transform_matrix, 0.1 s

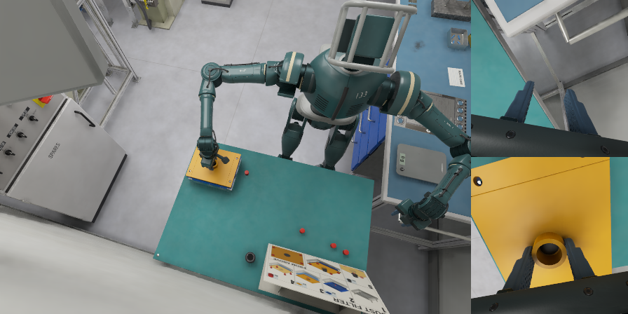R 409 -471 107, 0 0 -100, 100 0 0, 43. L 447 366 115, 0 -1 -100, 64 77 -1, 44. Base. Camera 817 -179 1251, -37 -16 -91, -28 96 -5
right matrix: 0.003 1.000 -0.003 0.409 1.000 -0.003 -0.001 -0.471 -0.001 -0.003 -1.000 0.107; gripper: 0.043
left matrix: -0.768 0.641 -0.004 0.447 0.641 0.768 -0.008 0.366 -0.002 -0.009 -1.000 0.115; gripper: 0.044
base: 0.000 0.000 0.000

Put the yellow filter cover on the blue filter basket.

right matrix: 0.003 1.000 -0.002 0.410 1.000 -0.003 -0.001 -0.472 -0.001 -0.002 -1.000 0.102; gripper: 0.034
left matrix: -0.768 0.640 -0.004 0.447 0.640 0.768 -0.008 0.366 -0.002 -0.009 -1.000 0.115
